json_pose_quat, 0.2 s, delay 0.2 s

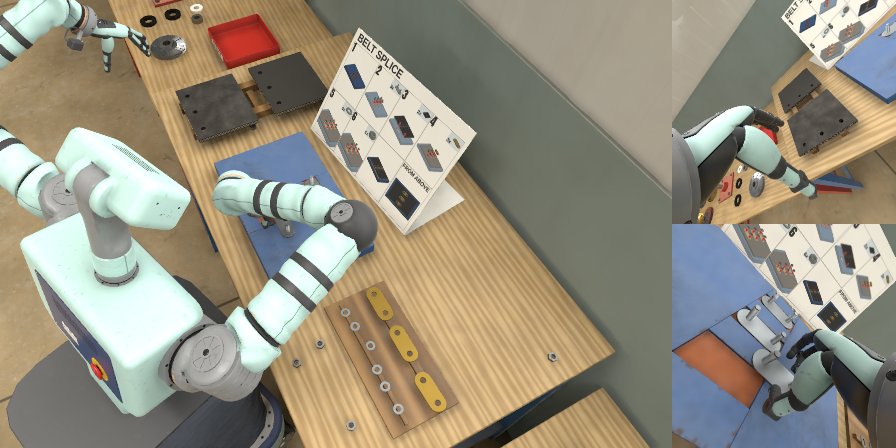R 442 4 889, 0 0 -100, 93 -38 0, 28, tips 12 11 91, 13 68 91, 5 37 62. L 420 483 1102, 0 0 -100, -99 17 0, 81, tips 13 10 103, 18 -89 104, 3 -90 105. Base. Camera 32 -542 1887, 41 38 -83, 68 -73 0
{"right": {"position": [0.442, 0.004, 0.889], "rotation": [0.001, -0.830, -0.558, 0.002], "gripper": 0.028, "thumb": [0.012, 0.011, 0.091], "index": [0.013, 0.068, 0.091], "middle": [0.005, 0.037, 0.062]}, "left": {"position": [0.420, 0.483, 1.102], "rotation": [0.001, 0.644, -0.765, 0.001], "gripper": 0.081, "thumb": [0.013, 0.010, 0.103], "index": [0.018, -0.089, 0.104], "middle": [0.003, -0.090, 0.105]}, "base": [0.000, 0.000, 0.000]}

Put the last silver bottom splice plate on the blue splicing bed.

{"right": {"position": [0.442, 0.004, 0.877], "rotation": [0.002, -0.829, -0.559, 0.002], "index": [0.013, 0.067, 0.091]}, "left": {"position": [0.420, 0.483, 1.101]}}
